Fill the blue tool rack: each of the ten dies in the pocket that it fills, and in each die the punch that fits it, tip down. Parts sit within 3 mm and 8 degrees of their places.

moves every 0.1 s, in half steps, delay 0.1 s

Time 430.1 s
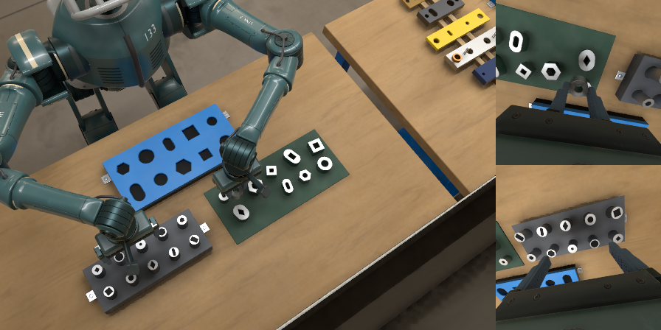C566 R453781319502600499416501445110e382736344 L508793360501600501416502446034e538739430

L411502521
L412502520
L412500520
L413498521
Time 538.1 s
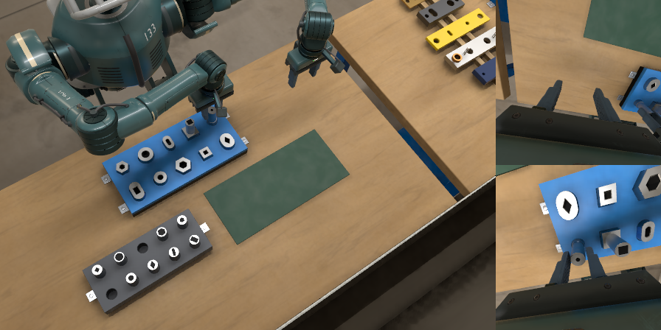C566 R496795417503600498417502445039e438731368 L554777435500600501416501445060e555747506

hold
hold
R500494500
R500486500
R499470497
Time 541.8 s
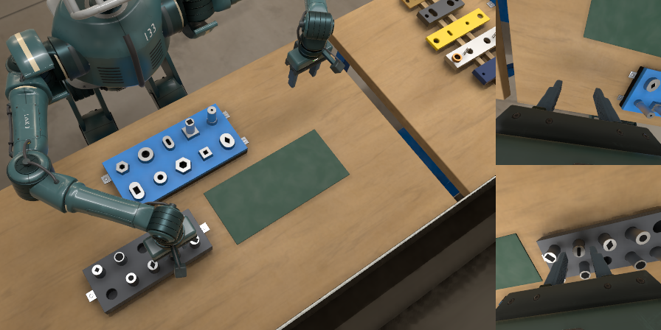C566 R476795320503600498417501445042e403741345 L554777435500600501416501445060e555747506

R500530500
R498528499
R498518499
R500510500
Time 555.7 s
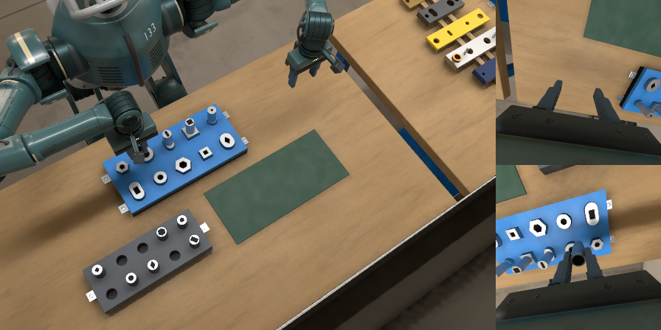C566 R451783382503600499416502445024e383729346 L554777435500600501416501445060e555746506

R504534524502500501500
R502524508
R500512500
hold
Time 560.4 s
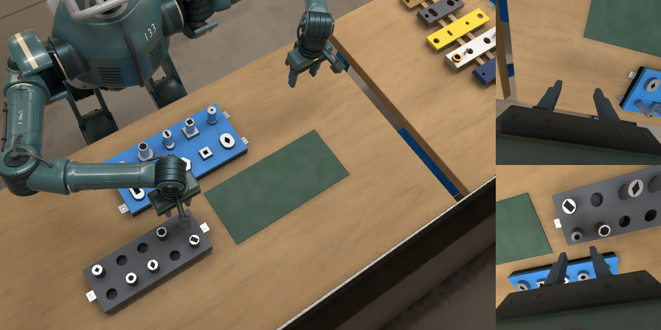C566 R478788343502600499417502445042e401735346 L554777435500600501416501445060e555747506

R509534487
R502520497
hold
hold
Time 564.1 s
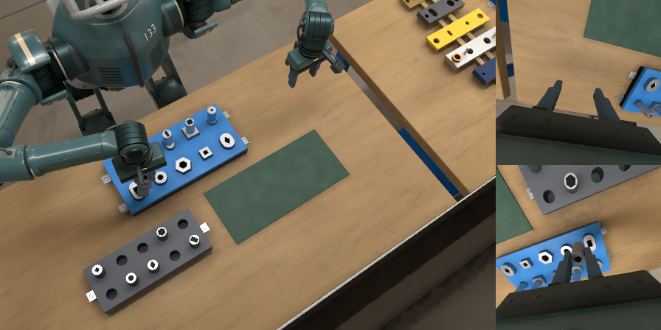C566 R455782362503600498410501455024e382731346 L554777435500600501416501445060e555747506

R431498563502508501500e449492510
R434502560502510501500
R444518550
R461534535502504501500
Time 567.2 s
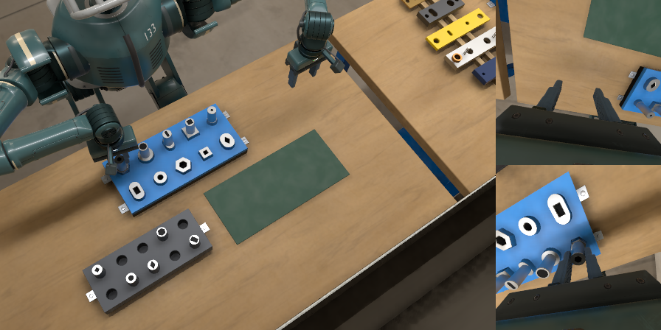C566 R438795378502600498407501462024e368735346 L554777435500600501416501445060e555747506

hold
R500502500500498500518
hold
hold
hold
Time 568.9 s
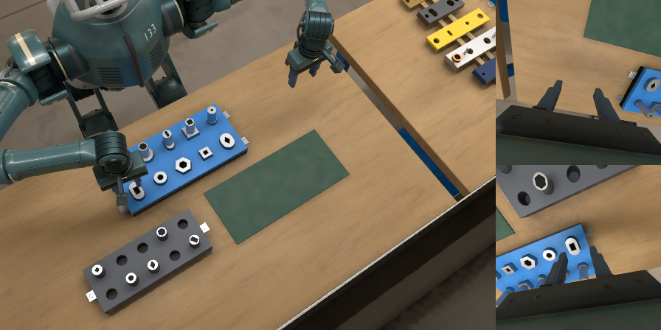C566 R447786355502600499410501456042e371735346 L554777435500600501416501445060e555747506

R532502416500492500500
R535500415500492500500e538500496
R535500415498492499500
R534498417498492499500
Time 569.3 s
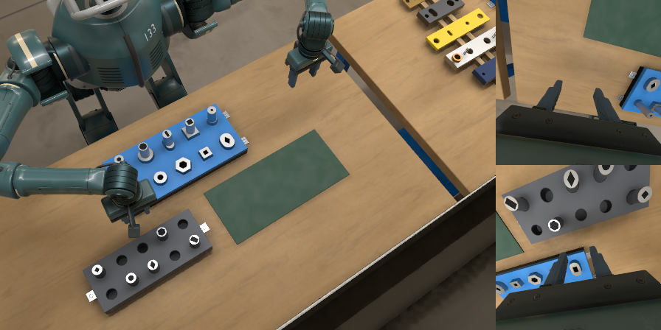C566 R454786337502600499413501451042e378736345 L554777435500600501416501445060e555747506

R533500419498492499500
R533502419498492499500
R529514428497494501500
R522532447
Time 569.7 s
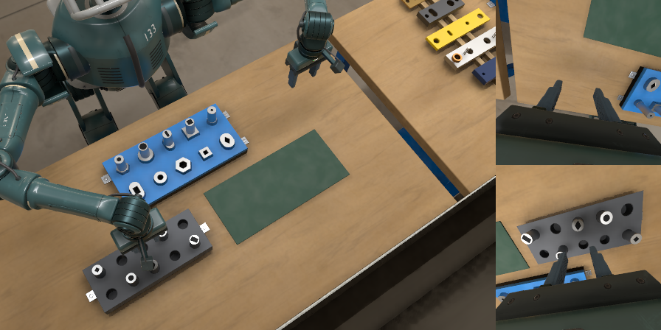C566 R461786320502600499416502446042e388737344 L554777435500600501416501445060e555747506

R515538469
R506532487
R501520498
hold
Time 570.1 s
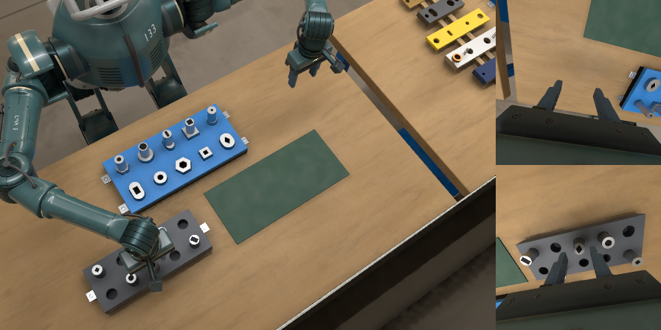C566 R464793312502600499417501445042e394741344 L554777435500600501416501445060e555747506

hold
hold
R499506497
R499514497
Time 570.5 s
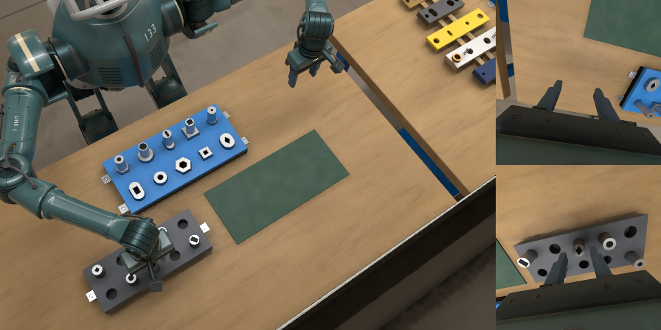C566 R464794312502600498417501445042e394741344 L554777435500600501416501445060e555747506

R499524497501500498500
R500532500
R500528500
R498520499
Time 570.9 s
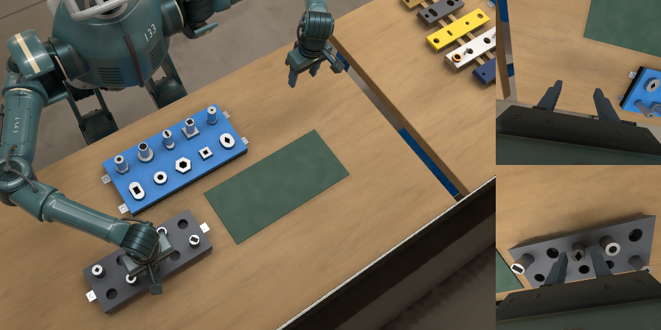C566 R464799312503600499417502445042e393744343 L554777435500600501416501445060e555747506

R498510499
hold
hold
hold
R500500500500500500460
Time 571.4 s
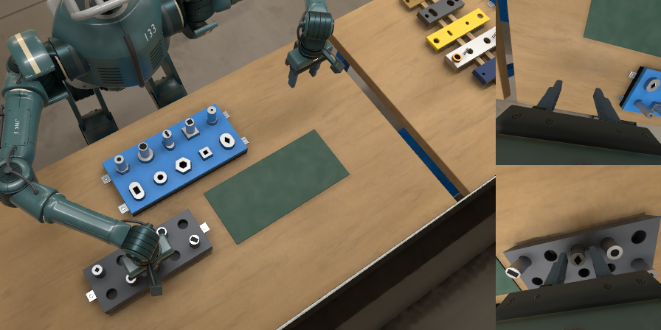C566 R464801312503600498417502445042e393745343 L554777435500600501416501445060e555747506

R500500500500500500460
R500500500500500500464
hold
hold
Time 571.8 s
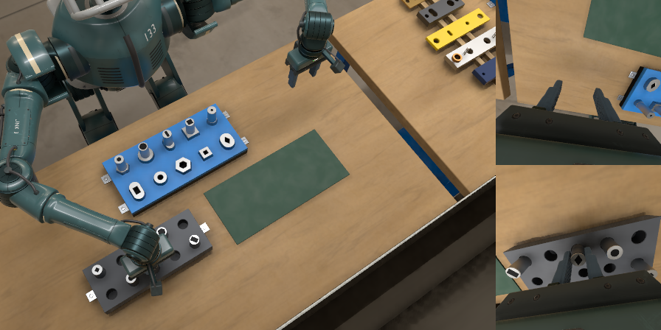C566 R464801312503600498417502445024e393745343 L554777435500600501416501445060e555747506

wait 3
R500490500
R500478500
R502456501
R502440501
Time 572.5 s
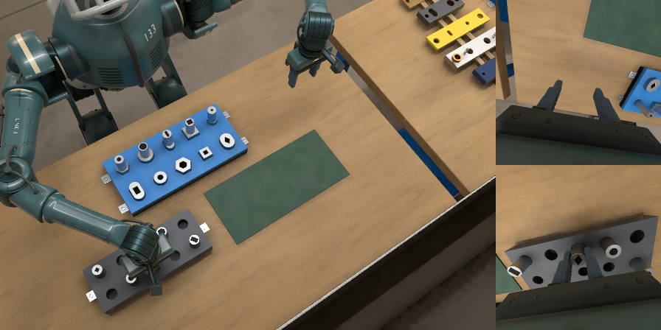C566 R464799312503600499417502445024e393744343 L554777435500600501416501445060e555747506

R505426508e507460507
R509424520
R521446544
R533476564500496500500
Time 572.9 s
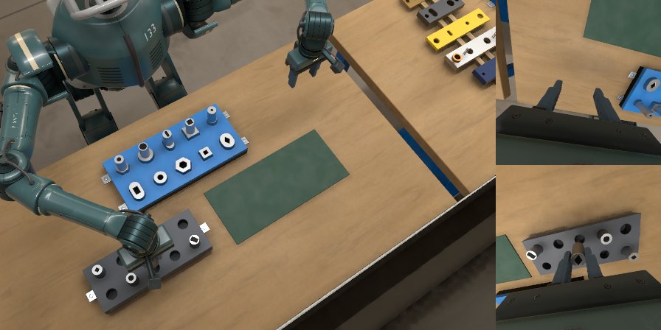C566 R464785314503600498417502445024e394737345 L554777435500600501416501445060e555747506

R537496576500494500500
R538500579500494500500
R538500579502492501500
R539498580502492501500
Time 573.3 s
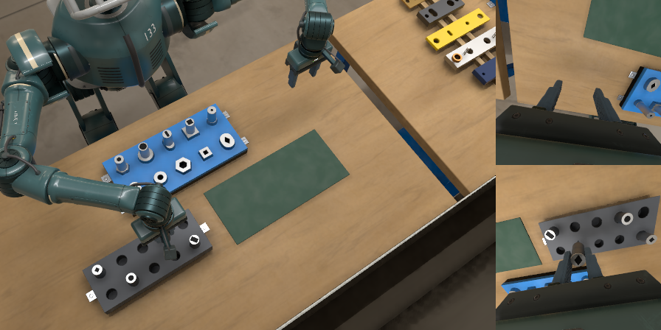C566 R472782328503600498418501442024e397735345 L554777435500600501416501445060e555747506

R539498580500492500500
R538498579500492500500e532486513
R538498579501492498500
R539498580500492500500
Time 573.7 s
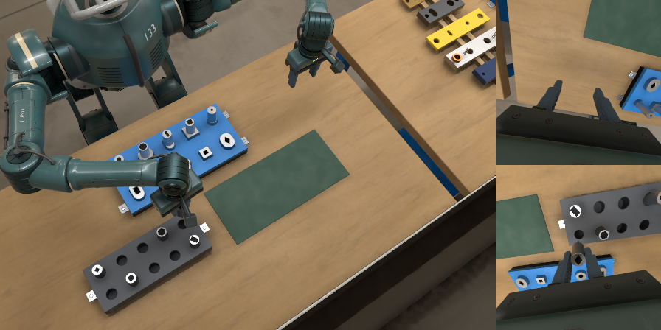C566 R480782345502600499422501437024e403733347 L554777435500600501416501445060e555747506

R539498580500492500500
R538500579500492500500
R538500579501492498500
R538500579500492500500
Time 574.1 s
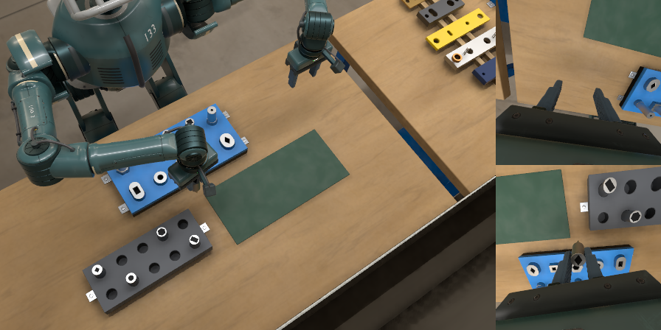C566 R488782362503600499426501433024e412732351 L554777435500600501416501445060e555747506

R539498580500492500500
R539498580500492500500
R538498579501492498500
R538500579500492500500e550492537
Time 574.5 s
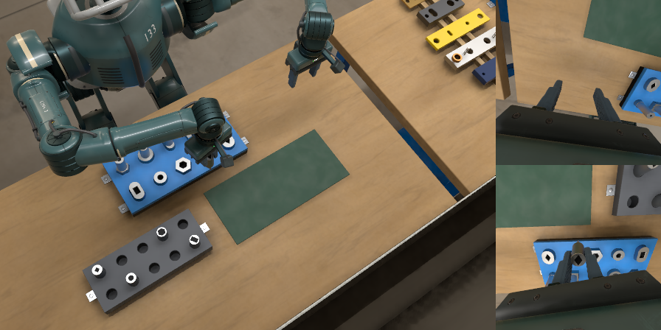C566 R496782379503600499430501429024e423731357 L554777435500600501416501445060e555747506

R538500579500492500500
R537502576500494500500
R529516559
R519530538
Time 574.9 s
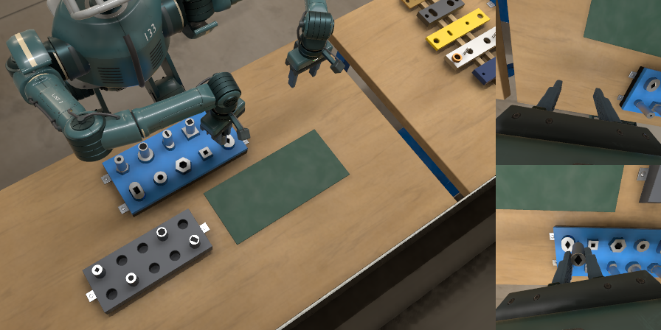C566 R504783396502600499434501425024e434730365 L554777435500600501416501445060e555747506

R510534518
R503526507
hold
hold
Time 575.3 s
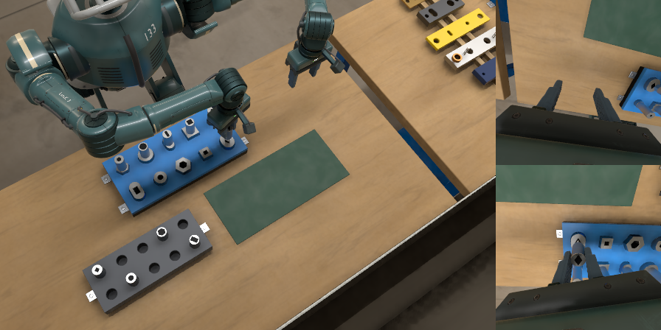C566 R507789401503600499434501425024e438733367 L554777435500600501416501445060e555747506

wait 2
R500500500
R500502500
R500504500500498500500
R500504500
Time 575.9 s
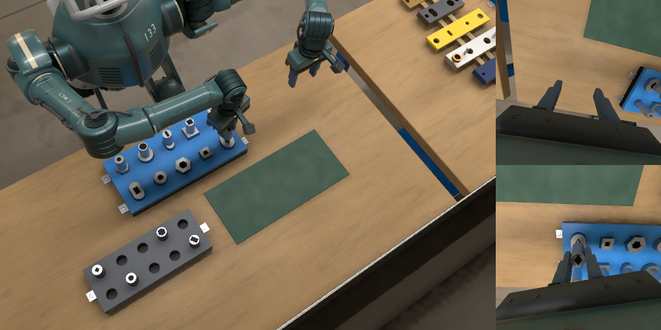C566 R507790401503600499434501425024e438733367 L554777435500600501416501445060e555747506

R500504500
R500504500
R500506500
hold
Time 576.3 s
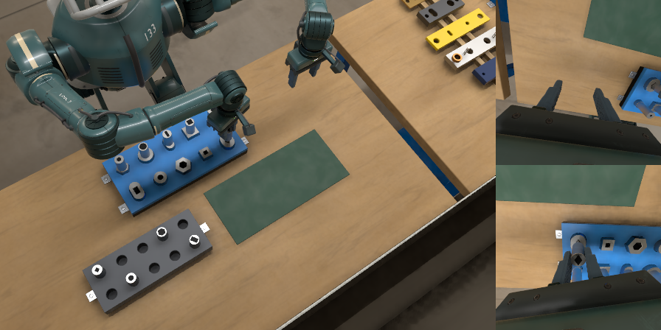C566 R507791401503600499435501424024e438734367 L554777435500600501416501445060e555747506

R500504500
R499504502
R499506502
R500506500
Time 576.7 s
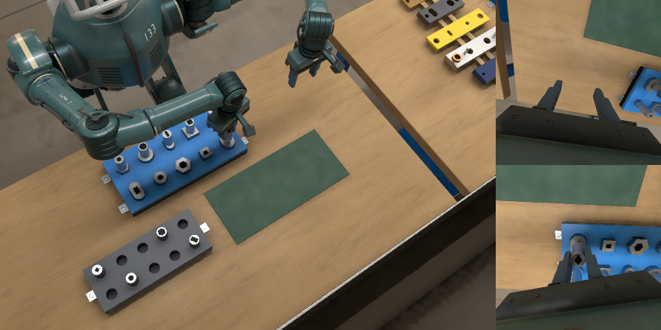C566 R507792401503600499435501424024e438734367 L554777435500600501416501445060e555747506

R500508500
R500508500
R500506500
R500506500
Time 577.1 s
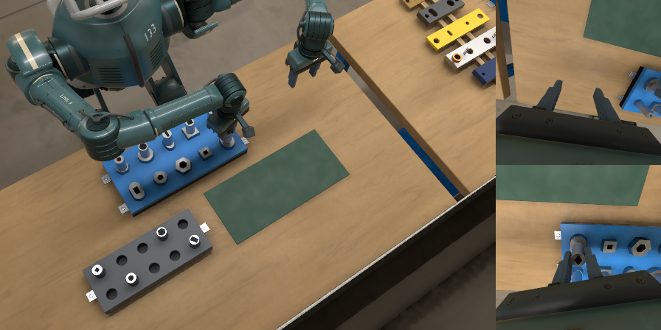C566 R507794401503600499435501424024e438735367 L554777435500600501416501445060e555747506

R500506500
R500506500
hold
R500502500
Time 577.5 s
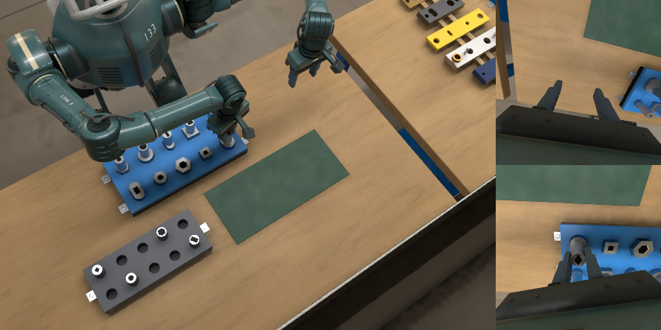C566 R507795401503600499435501424024e438736366 L554777435500600501416501445060e555747506

hold
hold
R500498500
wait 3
R500500500500500500518
hold
hold
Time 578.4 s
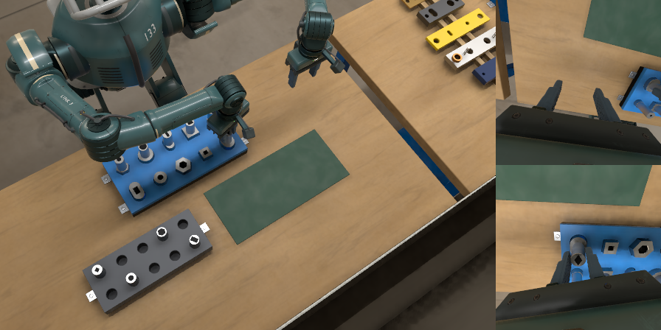C566 R507795401503600499435501424032e438736367 L554777435500600501416501445060e555747506

hold
R500498500
R500490500
R499476497
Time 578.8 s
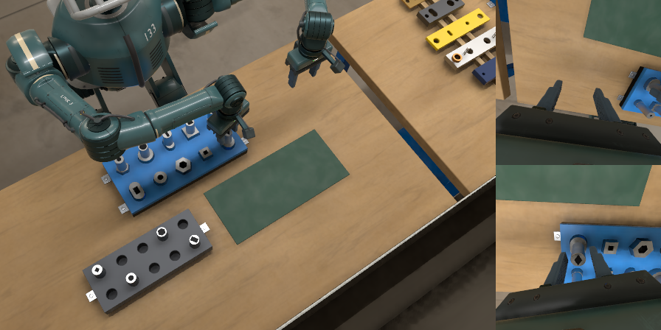C566 R507795401503600499435501424042e438736367 L554777435500600501416501445060e555747506

R499456494
R489452484
R468468461
R449488439500502500500
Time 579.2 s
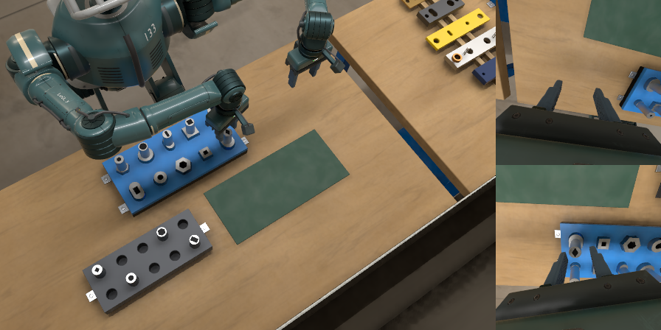C566 R505787399503600499435501424042e437732366 L554777435500600501416501445060e555747506

R442498430500504500500
R442502430502506501500
R442502430502506501500
R442500430500506500500
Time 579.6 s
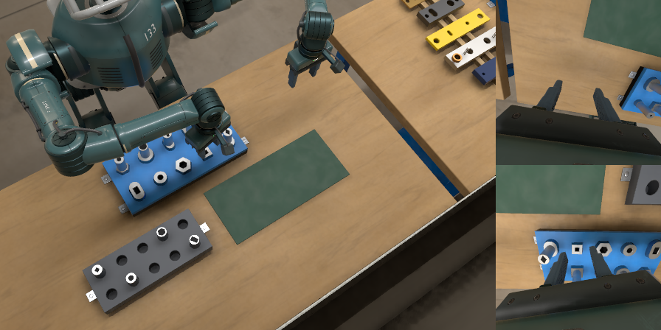C566 R493786384503600500432502426042e424732356 L554777435500600501416501445060e555747506

R442500430499508502500
R444500431499508502500e432498473
R444500431500506500500
R443498433500506500500
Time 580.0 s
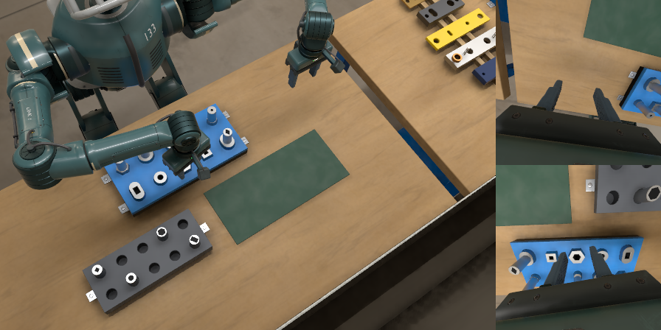C566 R481786369503600499429501430042e409733349 L554777435500600501416501445060e555747506

R441500432502508501500
R441500429499508502500
R441500429499508502500
R442500430500506500500
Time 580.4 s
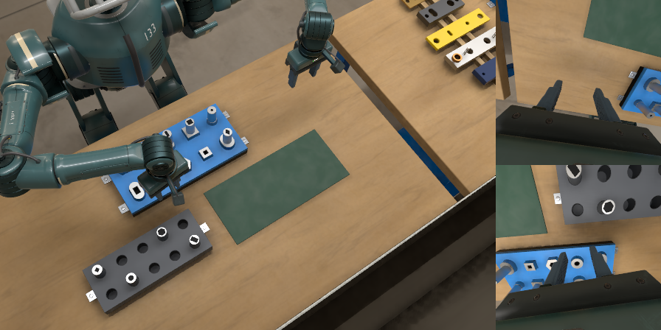C566 R469786354503600499425501434042e394735345 L554777435500600501416501445060e555747506

R444502431500506500500e442504498
R444502431499508502500
R444500431499508502500
R442500430500508500500
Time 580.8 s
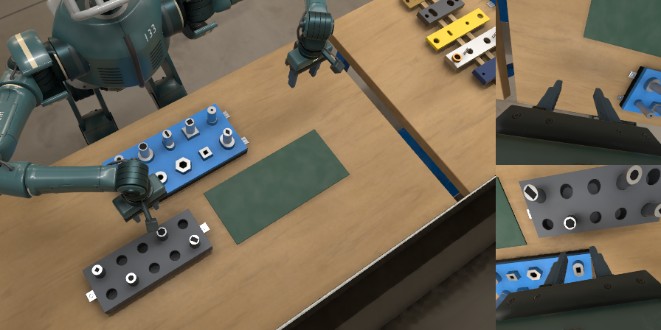C566 R457786340503600499422501438042e382736344 L554777435500600501416501445060e555747506

R444502431500506500500
R444500429500508500500
R444500431500508500500
R443500433499506502500
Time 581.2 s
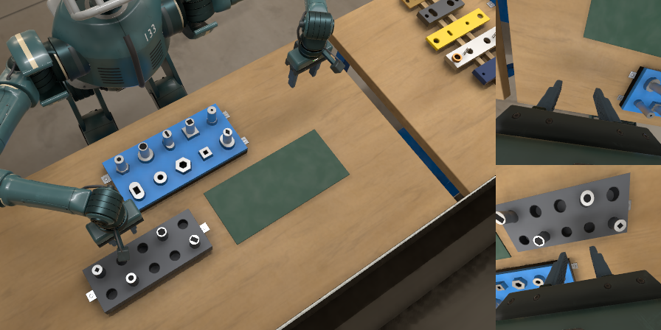C566 R445786325503600499418502442042e372739345 L554777435500600501416501445060e555747506

R444502431499504502500e473500504
R448510436500504500500
R460526451
R476538471
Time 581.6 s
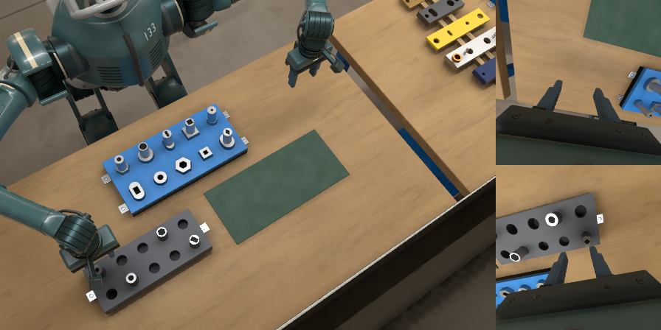C566 R434788311503600499417502445042e366740346 L554777435500600501416501445060e555746506

R490534486
R498524496
R500510500
hold
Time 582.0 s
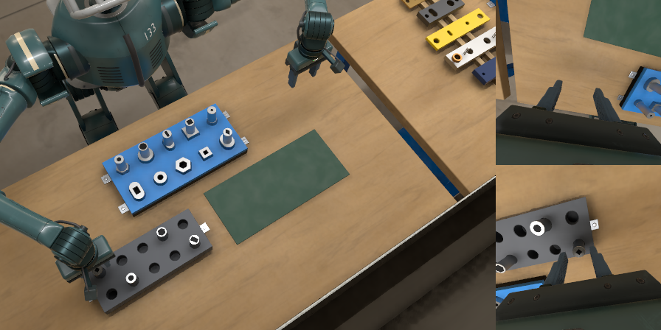C566 R432794308503600499417502445042e365743346 L554777435500600501416501445060e555746506

hold
R499506502
R499512502
R497522501
R500528500
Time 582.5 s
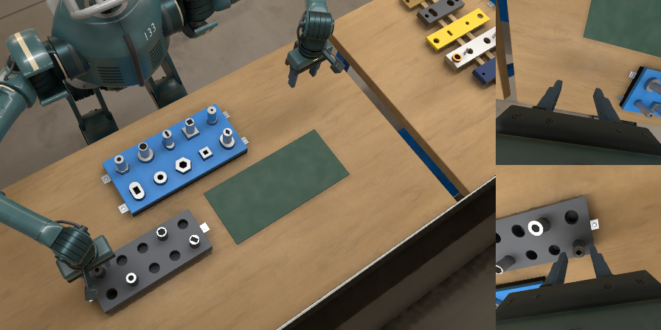C566 R431795309503600499417502445042e364744346 L554777435500600501416501445060e555746506

R500526500
R500518500
hold
R500502500
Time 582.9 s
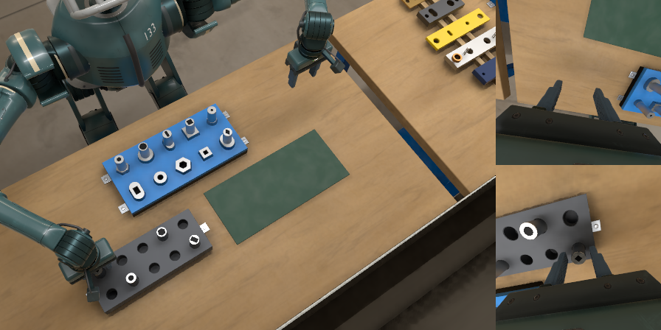C566 R431800309503600499417502445042e364746345 L554777435500600501416501445060e555746506

hold
hold
R500500500500500500460
R500500500500500500460
R500500500500500500460
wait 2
R500500500500500500463
